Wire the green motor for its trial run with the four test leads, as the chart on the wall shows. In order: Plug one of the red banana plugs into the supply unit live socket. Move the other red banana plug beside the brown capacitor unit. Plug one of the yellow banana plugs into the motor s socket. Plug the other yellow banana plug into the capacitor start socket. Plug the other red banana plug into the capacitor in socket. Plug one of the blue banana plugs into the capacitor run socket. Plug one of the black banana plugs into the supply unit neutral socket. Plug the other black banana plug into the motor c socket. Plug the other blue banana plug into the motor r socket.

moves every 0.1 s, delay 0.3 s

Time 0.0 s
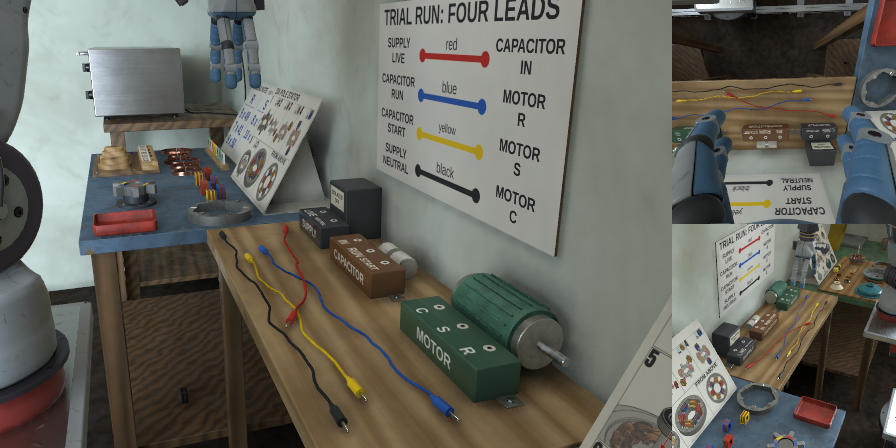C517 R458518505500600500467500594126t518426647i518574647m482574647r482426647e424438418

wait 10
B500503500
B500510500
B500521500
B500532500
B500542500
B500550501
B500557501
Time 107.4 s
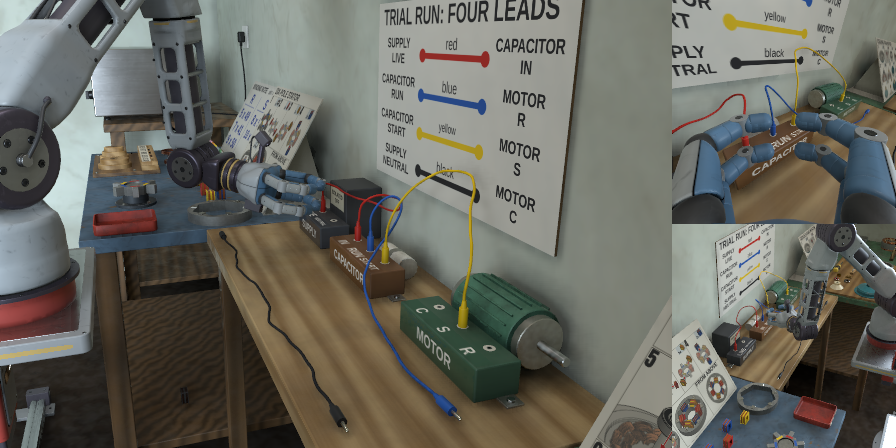C517 R488570510588526460460495409022t519481630i518519631m482519631r482481630e420462509

R461504540529517525500
R460504540529516525500
R460506541528516525500
R460511539527516525500
R462516536526517524500
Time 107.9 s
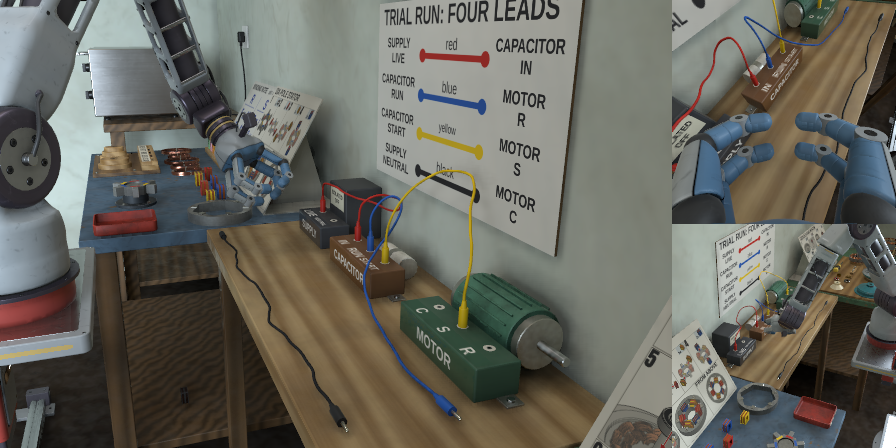C517 R467573530554575461431512428022t519481630i518519631m482519631r482481630e412451498

R467520531523517522500
R473522526518516518500
R482519518512512513500
R489513510508508508500
R496507504505505504500
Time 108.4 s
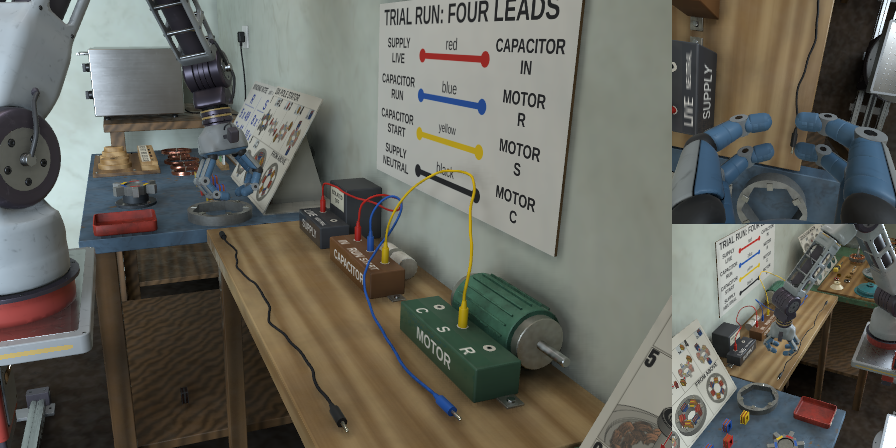C517 R446582548510599491410505456022t519481630i518519631m482519631r482481630e414450496

R499502501
hold
hold
R500500500
hold
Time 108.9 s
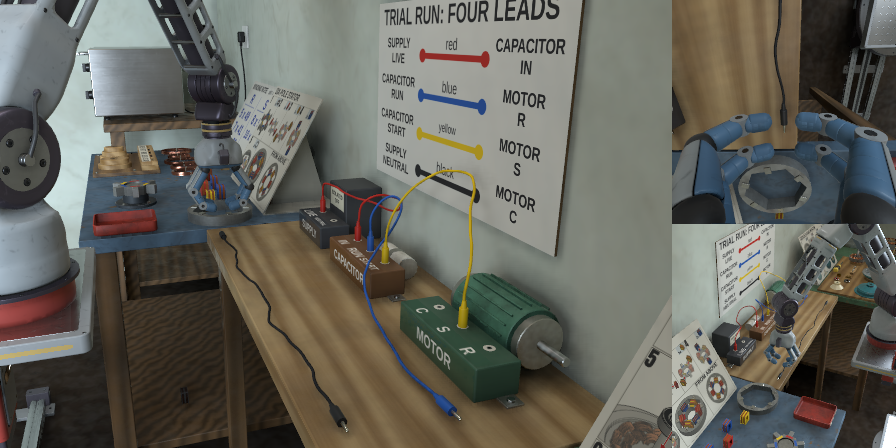C517 R441587553500600500406500466022t519481630i518519631m482519631r482481630e416451497

hold
R500507498
R501515496500499500500
R503526495
R503532494
R503530495
R501523496t500501500i500498500m500498500r500502500
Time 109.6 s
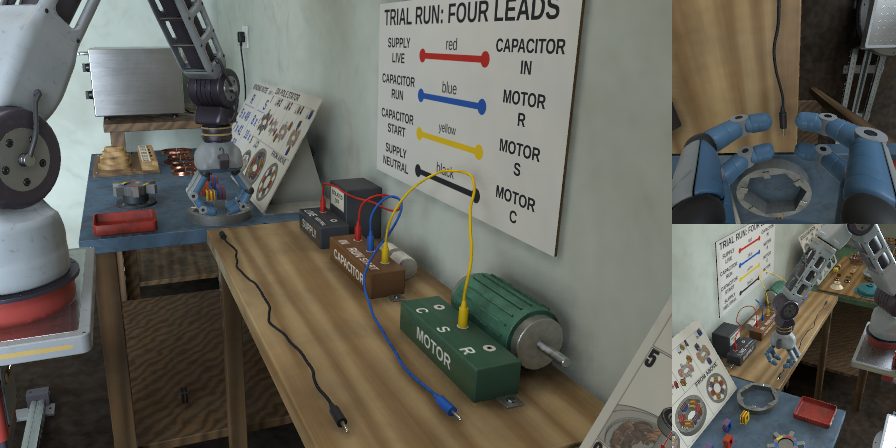C517 R441591551500600500406500465022t519481630i518519631m482519631r482481630e418454500

R501516498t500504500i500495500m500495500r500505500
R500510500m500495500
R500505500t500504500i500495500m500495500r500505500
R500502500t500503500i500495500m500495500r500505500
Rt500503500i500495500m500495500r500505500
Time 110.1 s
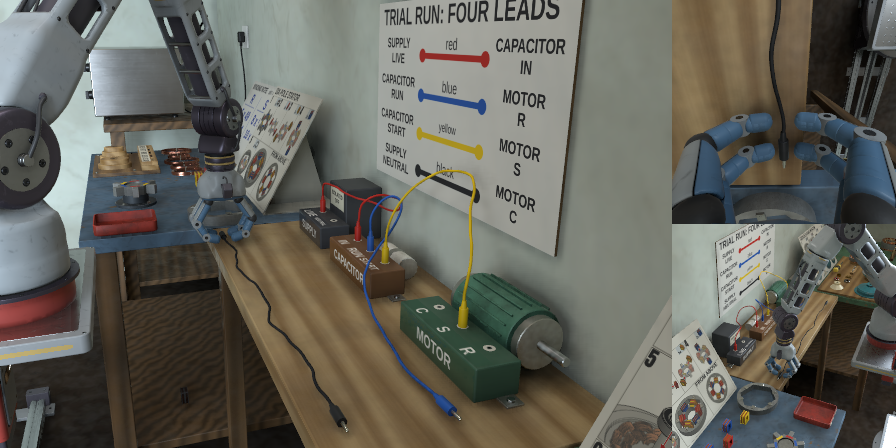C517 R442603550500600500406500465018t519483631i518517631m482516631r482484630e421460506

Rt500503500i500495500m500495500r500505500
Rt500503500i500495500m500501500r500499500
Rt500504500i500495500m500501500r500499500
Rt500504500i500495500
Rt500504500i500496500
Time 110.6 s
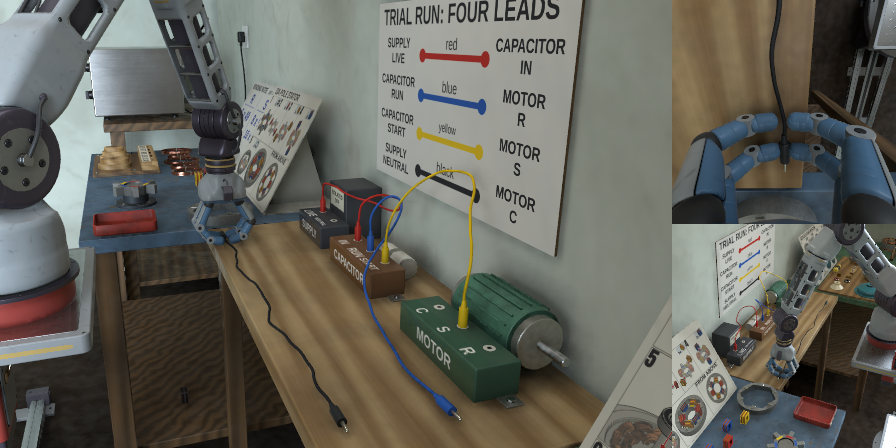C517 R442604550500600500406500465006t519488630i518510630m482512631r482488631e421460505

Rt500504500i500495500
Rt500504500
Rt500502500i500499500
Rt500507495i500488493m500488494r500512494
Rt500515488i500477482m500477484r500523484
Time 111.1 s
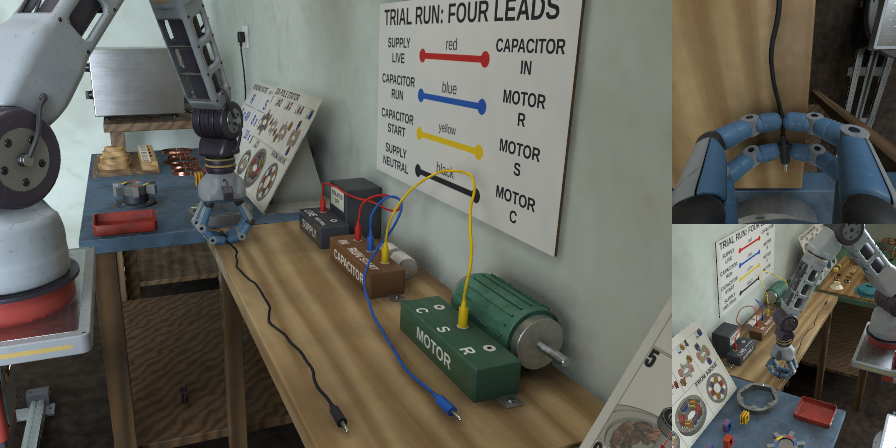C517 R443603550500600500406500465000t519491631i518507631m482513630r482487631e421460505

Rt500520483i500470473m500471476r500529476
Ri500472475m500472478
Rt500519486m500473480r500528479
Ri500473477
R500500500
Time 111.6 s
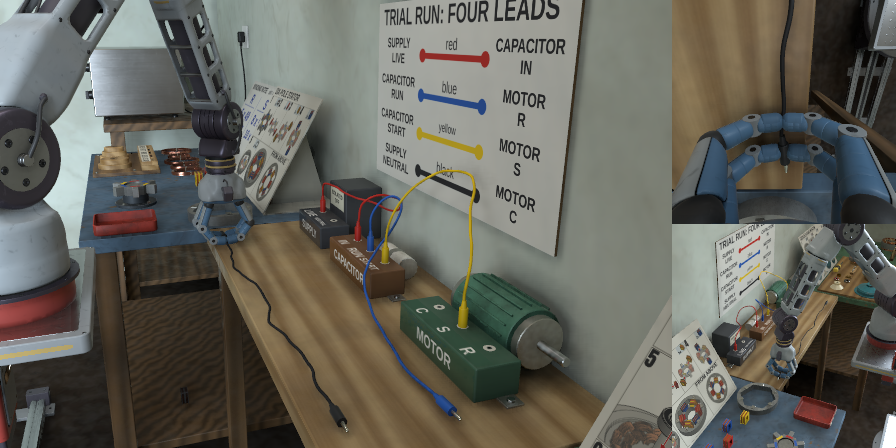C517 R442604550500600500406500465000t519493629i518505629m482509628r482489628e422460506

R500497500
R502492500499499500500
R508483499497495497500i500472476
R517475499495492494500
R525468499491487489500r500528479
R533467499487483484500
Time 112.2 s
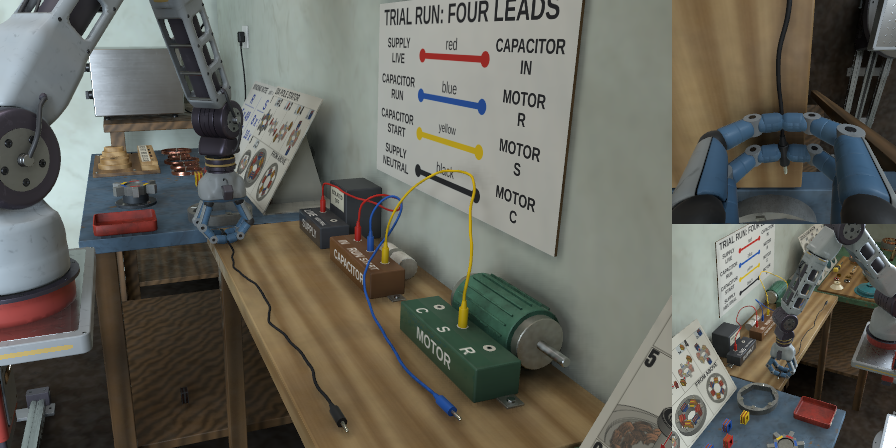C517 R443602549501600499407500464000t519493629i518505629m482509628r482489628e421458504

R536470499484481479500i500472475
R537475499481481476500
R535481502480481474500
R533485502480481473500
R530486502480481472500
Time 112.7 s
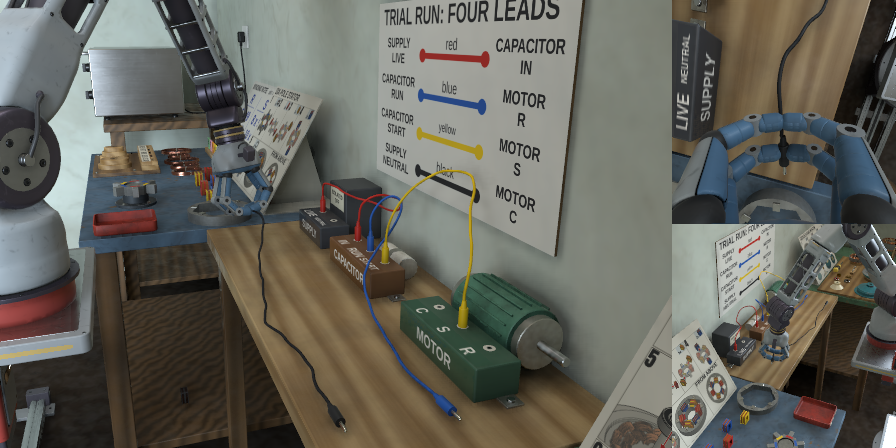C517 R459586548528594483422513439000t519494629i518505630m482509628r482489629e416456503

R529486503480481471500
R529487503481481471500
R528489503483481471500
R528490502485480472500
R527492501487480473500
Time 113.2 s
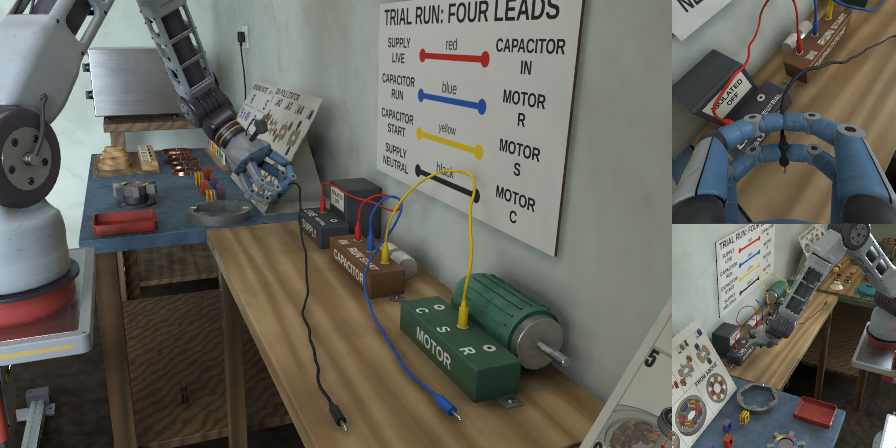C517 R477577549575560472454516412000t519494629i518505630m482509628r482489629e413464513

R527497499489481476500
R526503498491483480500
R523508496494486485500t500519485
R520511496496489489500
R514510497497493493500
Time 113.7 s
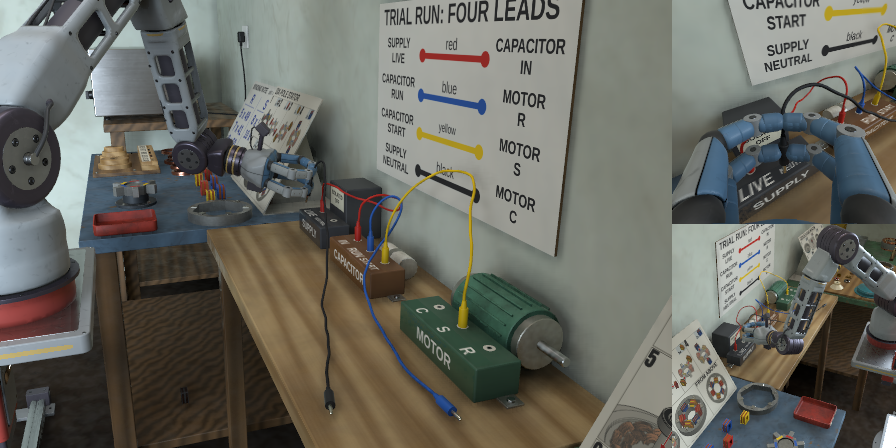C517 R493571550599515493492506400000t519494629i518505630m482509628r482489629e420475521

R509507498498495496500
hold
Rr500529478
hold
hold
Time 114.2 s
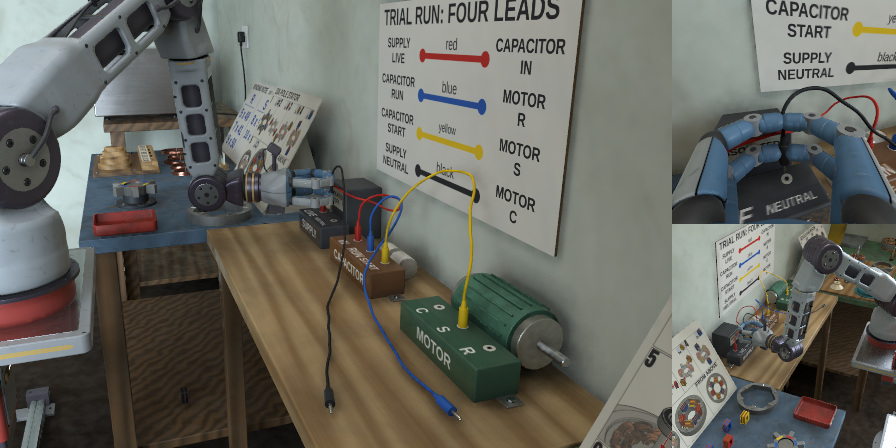C517 R500575549600500507507500400000t519494629i518505630m482509628r482489629e428483523

Rm500473479
hold
hold
hold
hold
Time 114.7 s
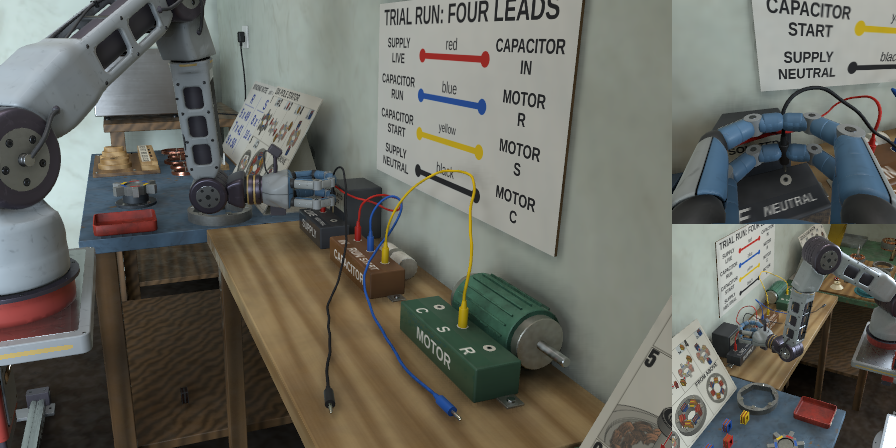C517 R500575549600500508508500400000t519494629i518505630m482509629r482490629e428483523

R500503499
R500506499500500501500
R500508499
R500508500500500501500
R501508500
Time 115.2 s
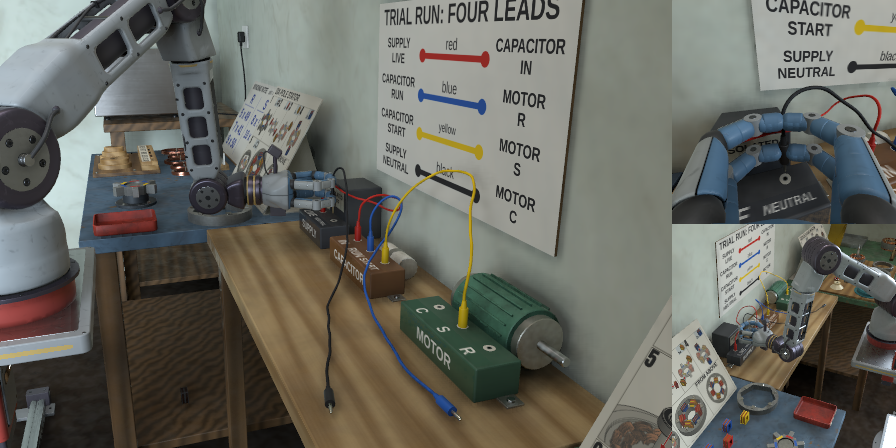C517 R500576549600501508508500400000t519494629i518505630m482509629r482490630e429484523

R502507500
R502505500
R500503500
R500501500
hold
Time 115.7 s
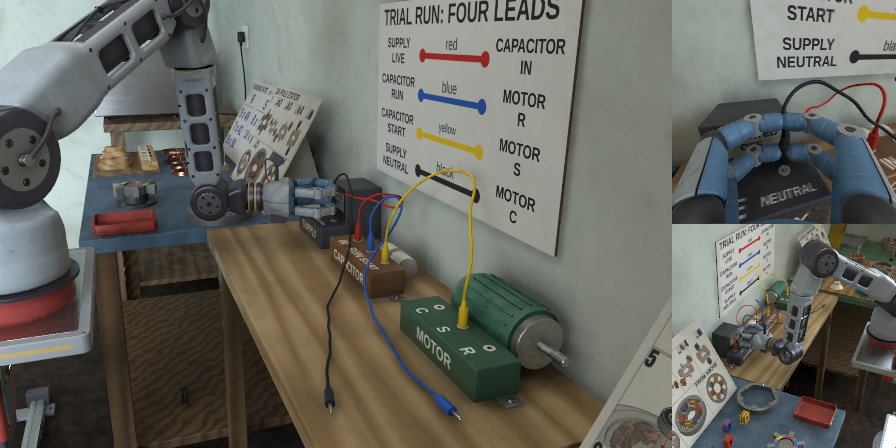C517 R501580549600502508508500400000t519494629i518505630m482509629r482489630e430486525

Rr500529477
hold
R500501500
R500503500
R500505500
R500509500
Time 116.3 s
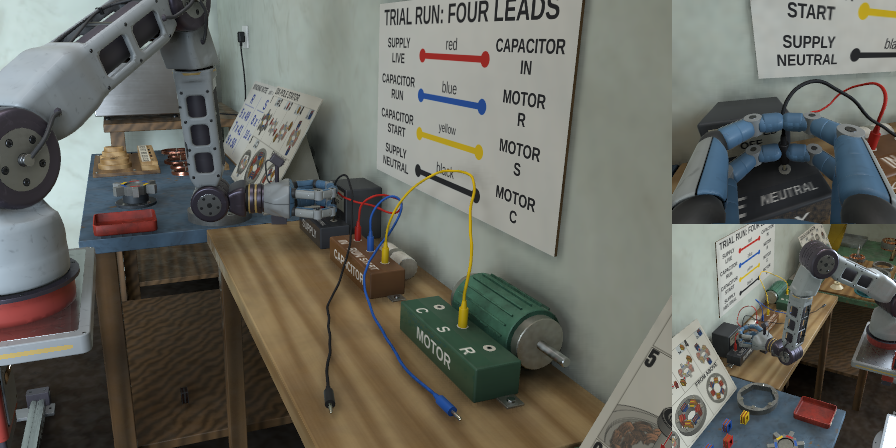C517 R501580549600502508508500400000t519494629i518505630m482509629r482490630e430487525

R500511500
R500511500
R500510500
R500507500
hold
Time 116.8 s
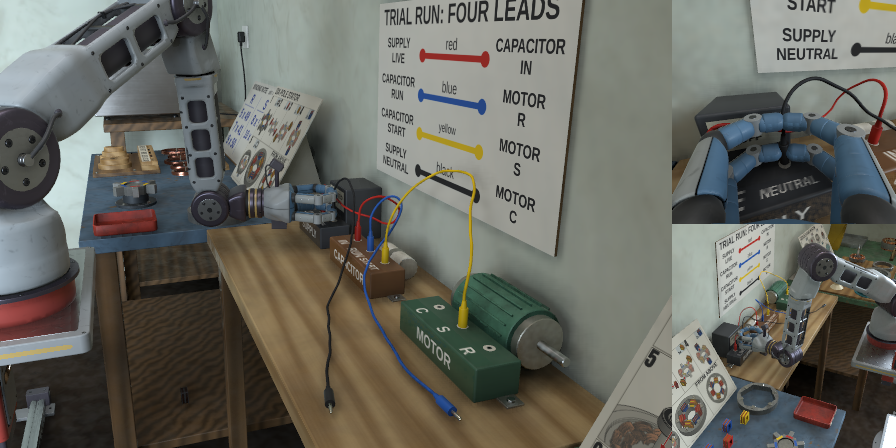C517 R501583549600502508508500400000t519494629i518505630m482509629r482490630e430489526

hold
hold
R500505500
R501503500
R501501500
R500499500
R500499500500500500500
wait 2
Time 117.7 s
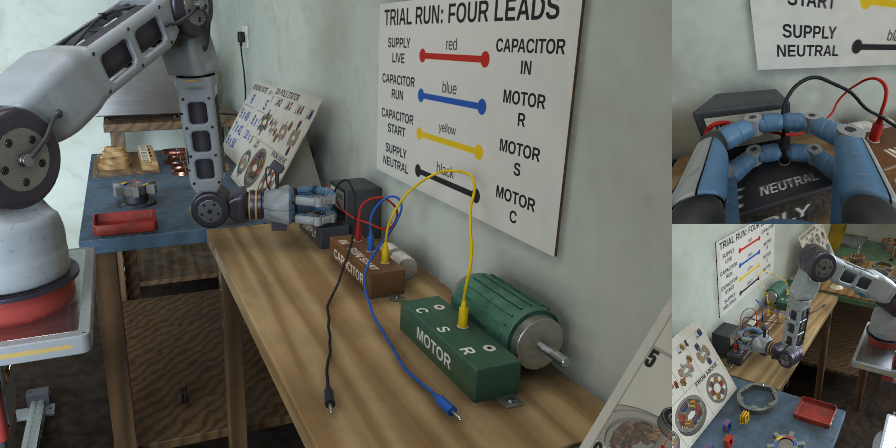C517 R501583549600502508508500400000t519494629i518505630m482509629r482490630e430489526

R500500500t499516487i500475478m500475481r500526480
Rt500506494i500489490m500487491r500514490
Rt500492500i500507499m500503500r500498499
R500501500t500488501i500513501m500510502r500491501
Rt500487502i500515501m500511502r500490501
Rt499489502m500510502r500491502
Ri500505501m500504501r500497501
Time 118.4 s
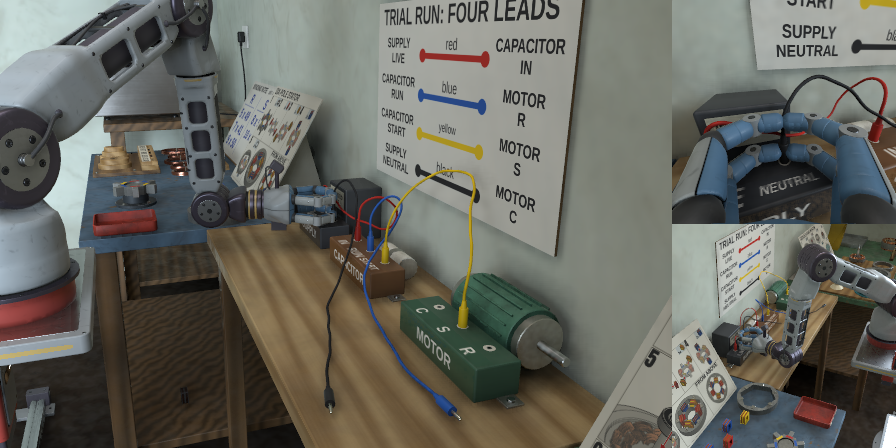C517 R501583549600502508508500400001t519491628i518507629m482510629r482488629e430489526

Rt500499500i500501500
Rt500502500i500499500m500499500
R498499500t500503500
R494498499t500502500
R487493499502501501500
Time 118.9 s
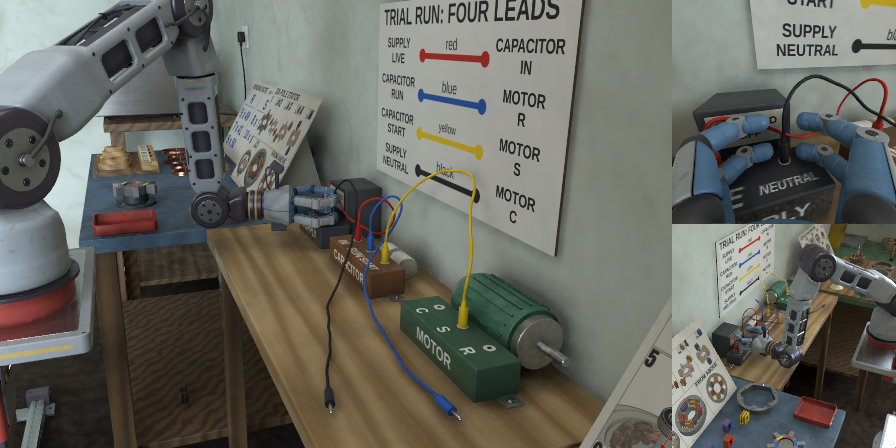C517 R501583549600502508508500400025t518479631i518520631m482520631r482480631e430489526

R479486498505503502500
R473478495511506504500
R472473491517510507500
R477472483520514508500
R486477474521517509500
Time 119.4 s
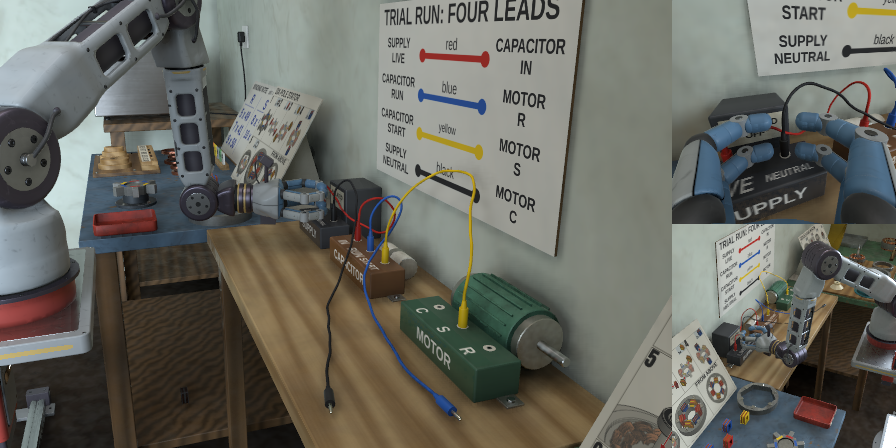C517 R493578547600505504503508400023t518481631i518519631m482519631r482480631e423483525

R494486466520519509500
R500494458518520509500
R503500454516521508500
R504502454515522507500
R504503455516524506500
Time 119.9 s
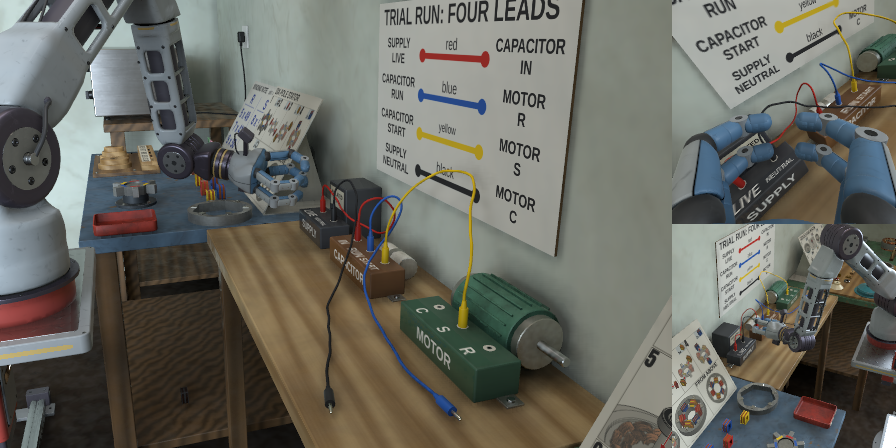C517 R486569532595523479472540413023t518481631i518519631m482519631r482480631e416466514

R504504454517525505500
R504504454517526504500
R503502454517526503500
R503502455518527502500
R502502456518529501500
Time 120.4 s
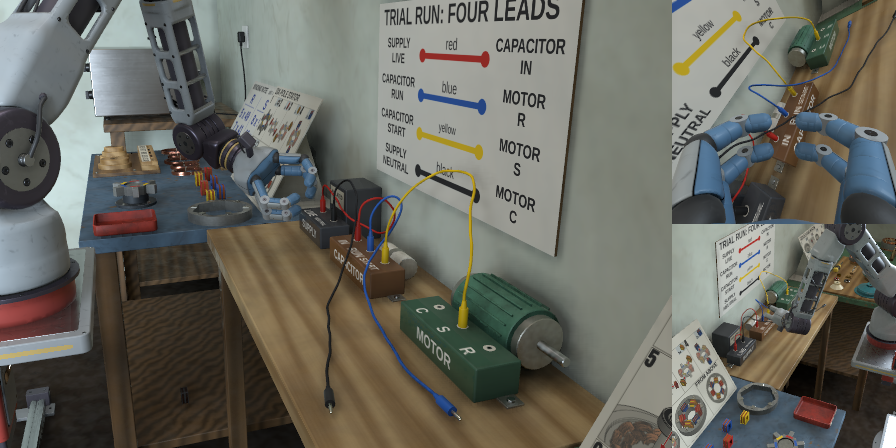C517 R487571507577542452437557448023t518481631i518519631m482519631r482480631e422458503

R502503457518531500500
R502503458519531499500
R502503457519532498500
R501502457518533497500
R502502457517534496500
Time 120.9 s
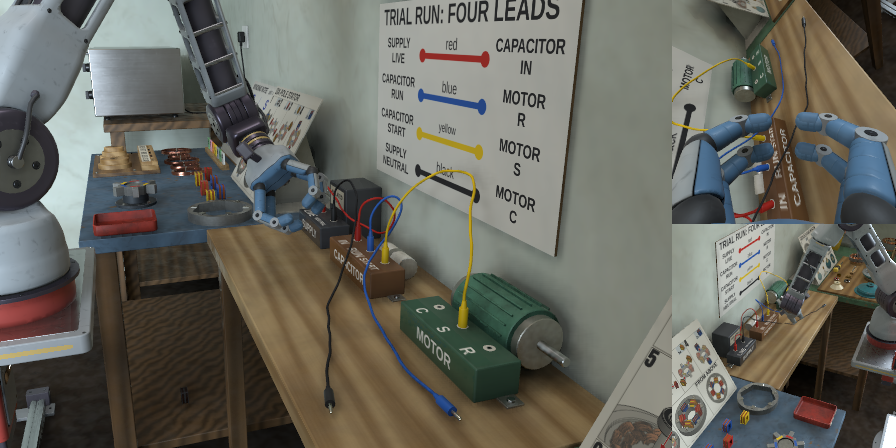C517 R487573483547562437424565507023t518481631i518519631m482519631r482480631e430451488

R502502457517535495500
R503502458517536494500
R502502460516537493500
R503502462515538492500
R504503462514538491500
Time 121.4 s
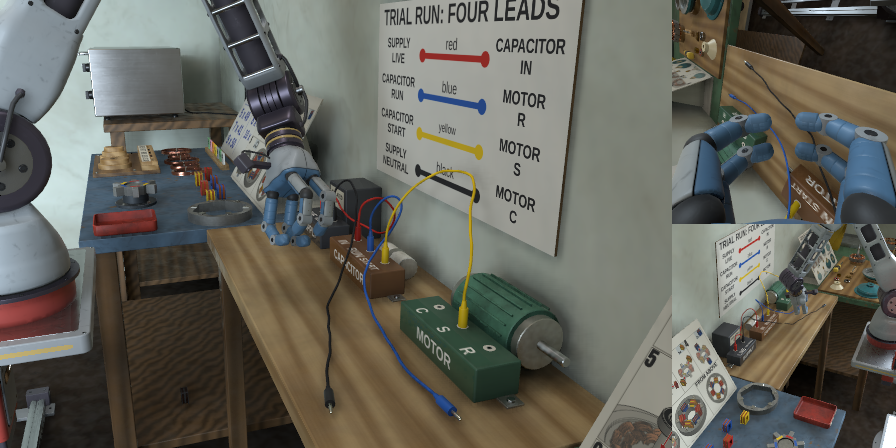C517 R487575461513580441454557568023t518481631i518519631m482519631r482480631e435446469

R504503462514538491500
R504502461513538490500
R506501461512538490500
R508501461511538490500
R509501460510538490500
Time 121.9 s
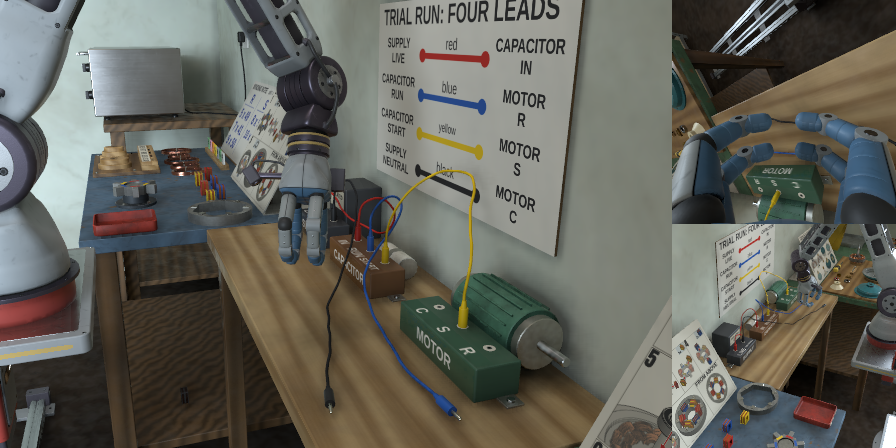C517 R489577441493593463520538590023t518481631i518519631m482519631r482480631e437443451

R508501460509538489500
R509504461509538490500
R510509462508539491500
R510515465507537492500
R508519470507532494500
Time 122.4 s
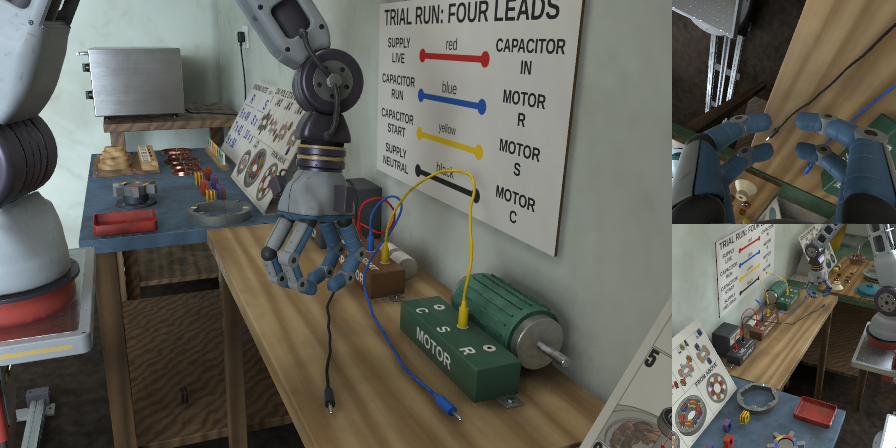C517 R493578421494599487580513558023t518481631i518519631m482519631r482480631e437442435

R505519477505525496500
R504514484503517497500
R502508491502510498500
hold
hold
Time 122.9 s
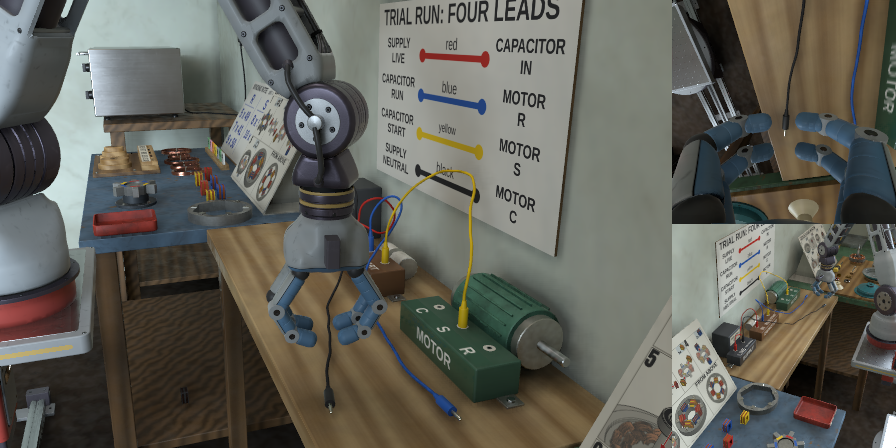C517 R497586407500600499599500510023t518481631i518519631m482519631r482480631e444447424

hold
hold
hold
R501507501
R501515502
R501525503500499500500
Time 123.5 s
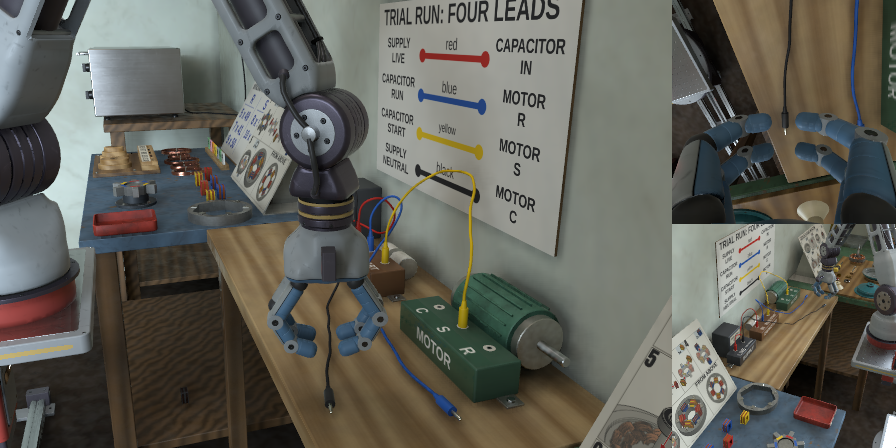C517 R497587407500600500600500507023t518481631i518519631m482519631r482480631e444447423

R501531503
R501530502
R500523501t500501500i500498500m500498500r500502500
R500515501t500504500i500495500m500495500r500505500
R500509501m500495500r500505500
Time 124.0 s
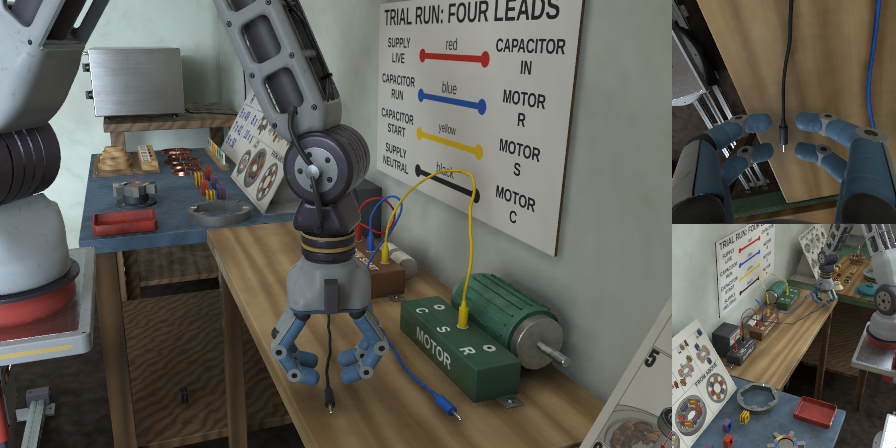C517 R498599408500600500600500508023t518481631i518519631m482519631r482480631e453454421

R500503500t500504500i500495500m500495500r500505500
Rt500503500i500495500m500495500r500505500
Rt500503500i500495500m500495500r500505500
Rt500503500i500495500m500495500r500505500
Rt500504500i500495500m500499500r500501500
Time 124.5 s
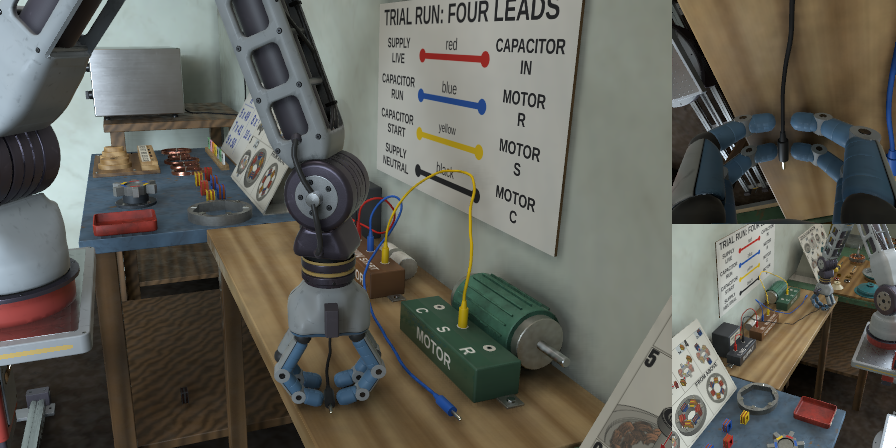C517 R498603408500600500600500508012t518485631i518514631m482514631r482486631e456457420

Rt500504500i500495500r500499500
Rt500504500i500495500m500501500
Rt500504500i500495500
Rt500504500i500495500
Rt500505500i500494500
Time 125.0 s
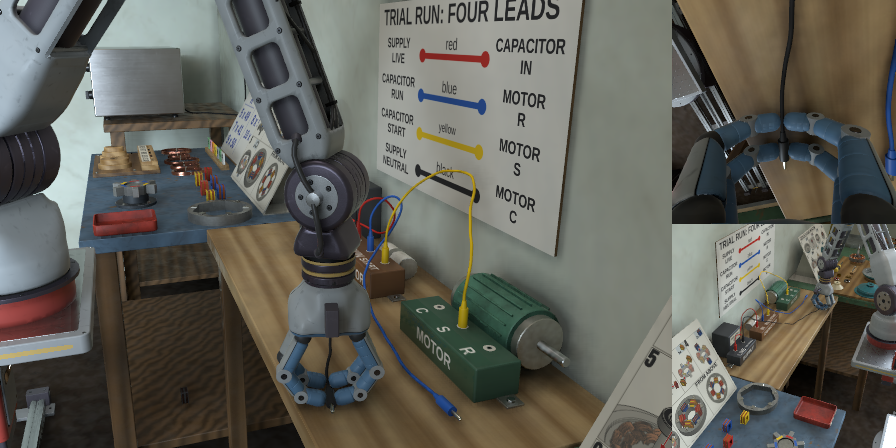C517 R498603408500600500600500508001t518490631i518507631m482512631r482487631e456457420

Rt500504497i500493496m500494497r500506497
Rt500512491i500482486m500481488r500518489
Rt500519484i500472475m500472479r500528479
Rt500521483i500470473m500471477r500529477
Ri500471474
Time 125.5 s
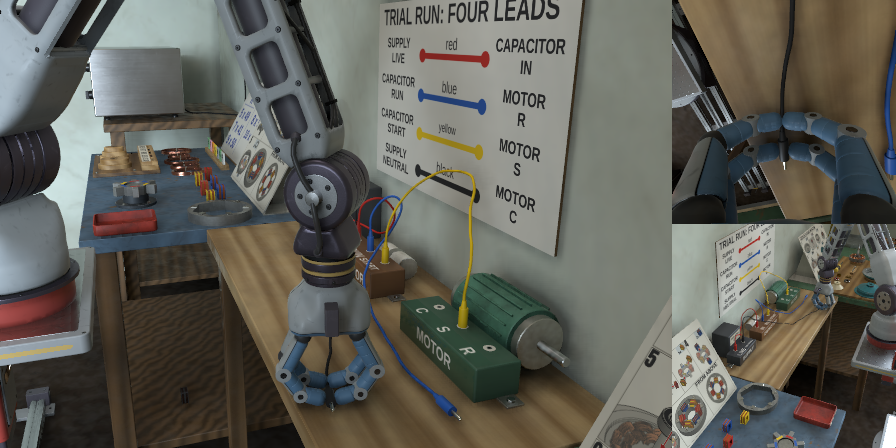C517 R498603408500600501600500508000t518491631i518506631m482510630r482488630e456456420

Ri500473476
Rt501518486
hold
R500497501t500518486
R501493502
R505485505503503500500
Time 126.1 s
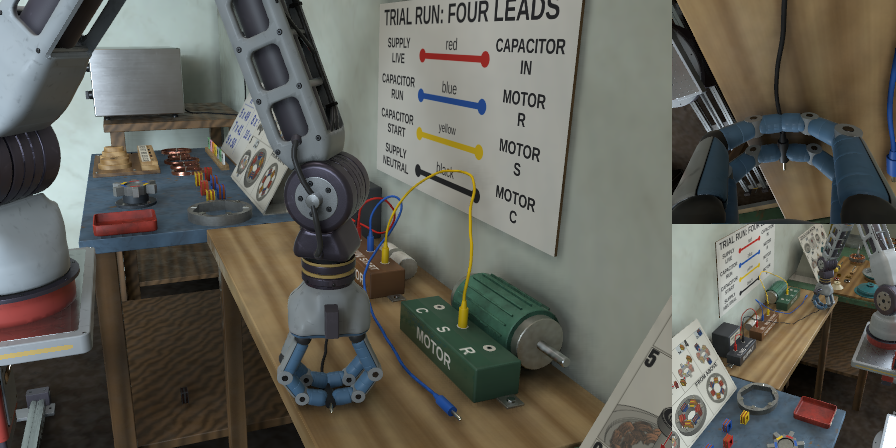C517 R498604408500600500600500508000t519495629i518502629m482509629r482489629e456457420

R511477510508507500500i500472474r500529478
R517470515515512499500t500519484
R522467520522516498500
R525468522529518497500
R526474523534519495500
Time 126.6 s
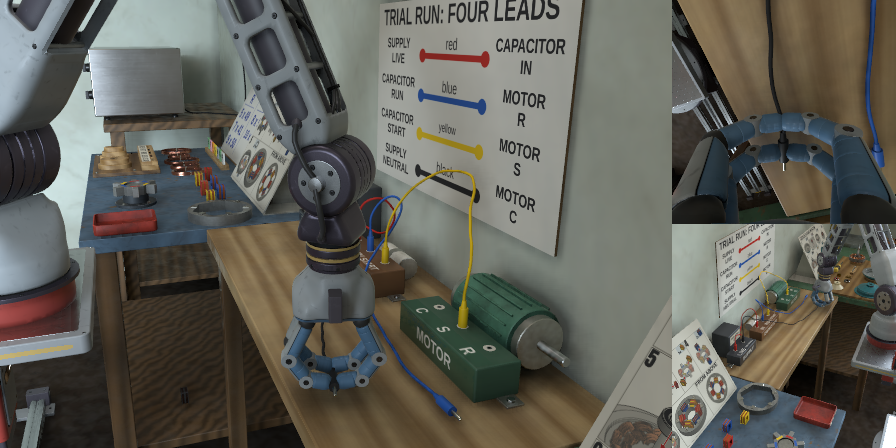C517 R501596411501600508600499501000t518494630i518503630m482509629r482489629e452453421

R524479520536520493500
R522483518537520492500m500471478
R520485516537521490500
R519487516536522488500
R518487516533523487500m500471477
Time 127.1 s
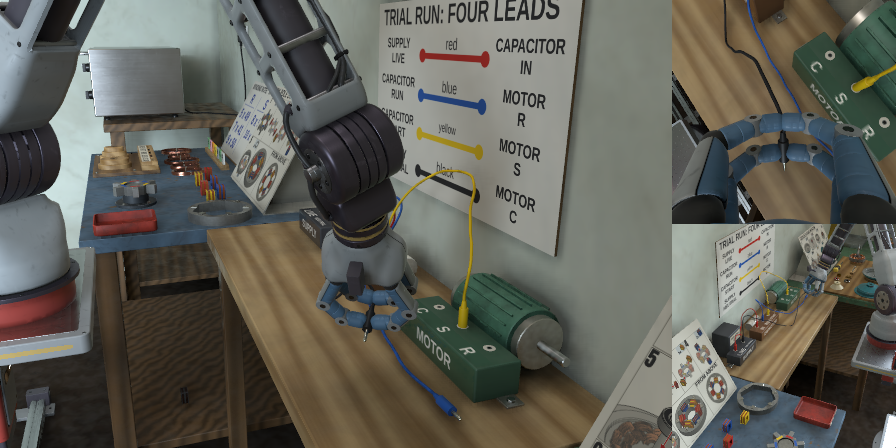C517 R513582424518581555595501468000t518494630i518503630m482509629r482490629e451455411

R518489515529524486500
R517490516524524485500
R517492517520525485500
R517496519514524485500
R517501519508522486500
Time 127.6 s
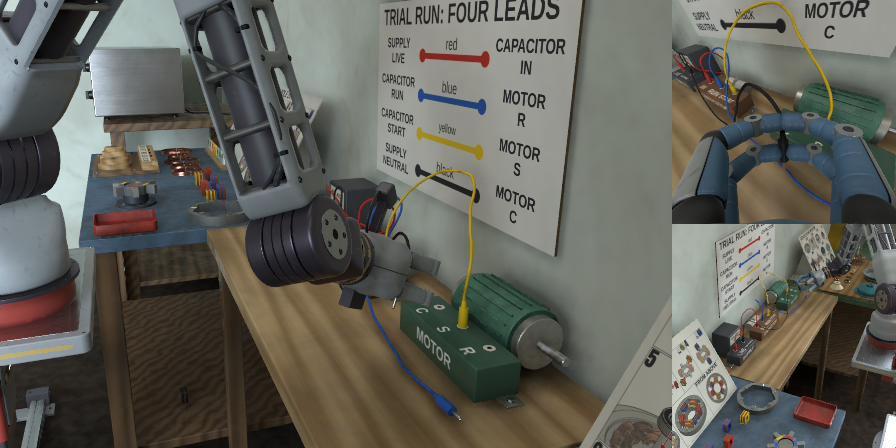C517 R524573433558533574576509436000t518494630i518503630m482509629r482490629e459465403

R516506519502519487500
R515510517499516489500r500529477
R512511514498512492500
R508509509498508495500
R504505505498504498500
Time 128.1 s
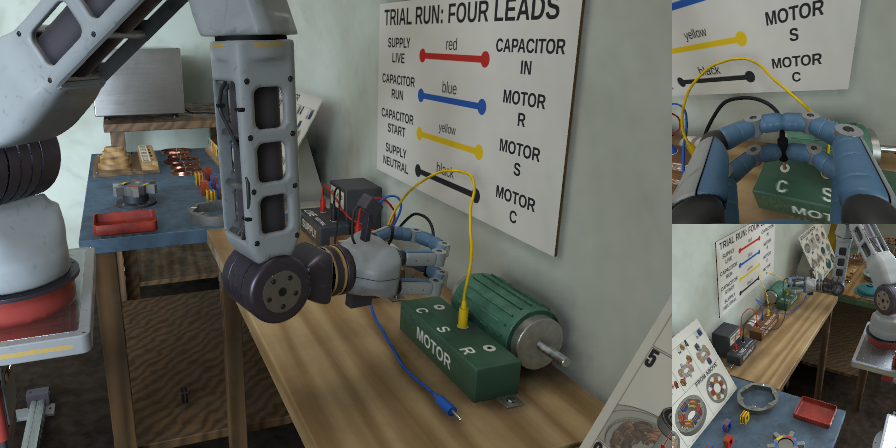C517 R534572442587504550549505413000t518494630i518503630m482509630r482490630e473476415

hold
hold
Ri500471474
hold
hold
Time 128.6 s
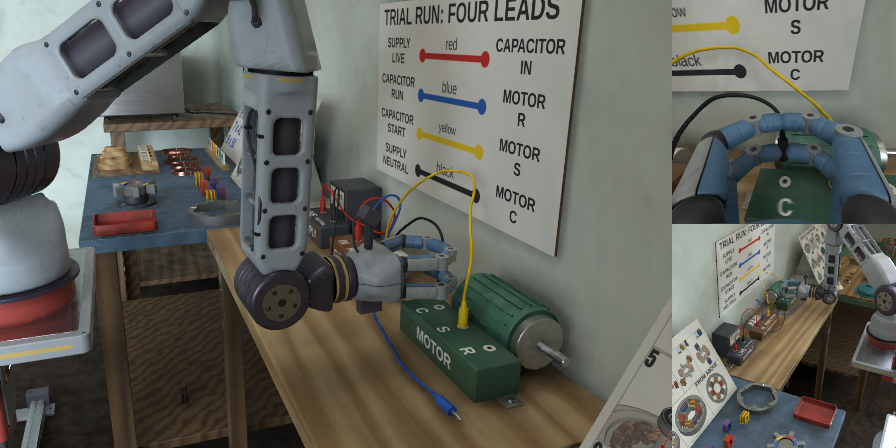C517 R538574445591501541541500409000t518494630i518503630m482509630r482490630e477480420

Rt500520483
hold
Ri500471473
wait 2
R499502499
R498505499501500500500
R498509498
R498511498502500501500
R499511499
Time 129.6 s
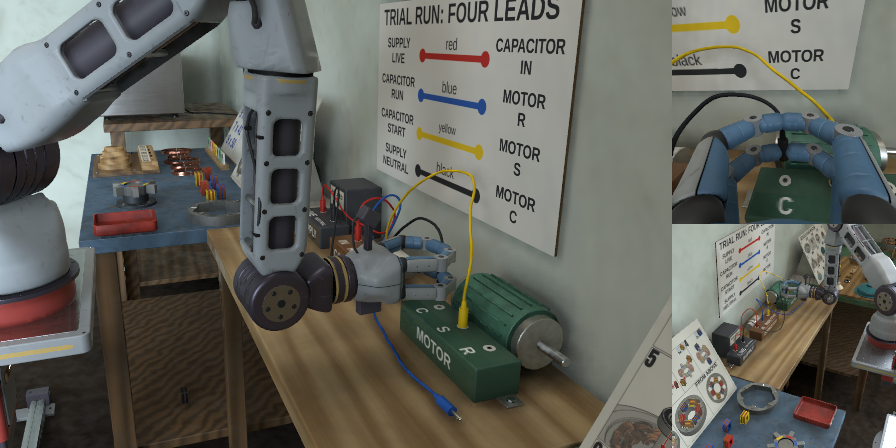C517 R537575445591500541541501409000t518494630i518503630m482509630r482490630e478481419

R501509500
R502507501
R501505501
Rm500471476
R499501500
